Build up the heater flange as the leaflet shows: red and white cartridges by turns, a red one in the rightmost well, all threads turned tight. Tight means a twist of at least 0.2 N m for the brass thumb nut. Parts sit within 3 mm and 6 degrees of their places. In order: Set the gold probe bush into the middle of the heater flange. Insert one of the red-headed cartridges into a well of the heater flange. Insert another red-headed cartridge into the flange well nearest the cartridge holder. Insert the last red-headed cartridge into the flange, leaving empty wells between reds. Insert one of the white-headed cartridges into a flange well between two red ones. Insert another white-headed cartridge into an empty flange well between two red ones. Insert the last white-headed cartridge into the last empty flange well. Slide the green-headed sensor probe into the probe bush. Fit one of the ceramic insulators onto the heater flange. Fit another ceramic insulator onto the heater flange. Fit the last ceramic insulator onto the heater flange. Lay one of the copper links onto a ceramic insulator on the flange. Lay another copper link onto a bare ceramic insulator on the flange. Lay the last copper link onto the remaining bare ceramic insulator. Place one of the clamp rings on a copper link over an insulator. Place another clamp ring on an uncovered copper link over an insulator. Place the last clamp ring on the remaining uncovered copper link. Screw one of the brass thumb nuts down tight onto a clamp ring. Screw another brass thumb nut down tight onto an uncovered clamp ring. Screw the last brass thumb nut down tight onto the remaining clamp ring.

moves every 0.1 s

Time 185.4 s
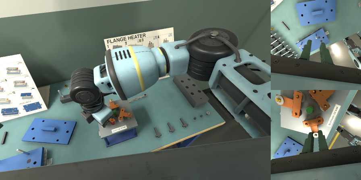C550 R469614303500600499576500435014e543544314 L392592291500600500591500458025e355539223 E493550

hold
hold
hold
R500503500499500500518
hold
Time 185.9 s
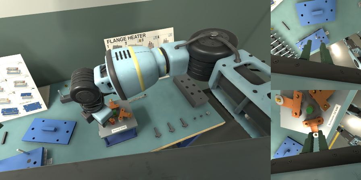C550 R469614303500600499576499436022e543544315 L392592291500600500591500458025e355539224 E493550

R500503500500500500500
hold
R501496500
R505483501500498500500
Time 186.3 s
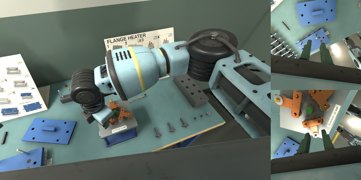C550 R469614303500600499577499436032e543544314 L392592291500600500591500458025e355539223 E493550

R512471503500496500500
R528474507500494500500
R544484511500492500500e544486505
R554496513499490500500e554492503
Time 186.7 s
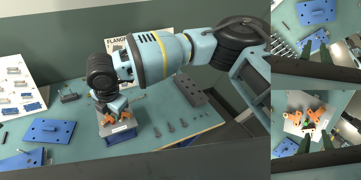C550 R484604307499600499583500444032e556538317 L392592291500600500591500458025e355539224 E493550

R558505514499489500500
R558511514500488499500
R557510514500487499500
R557510514500486499500
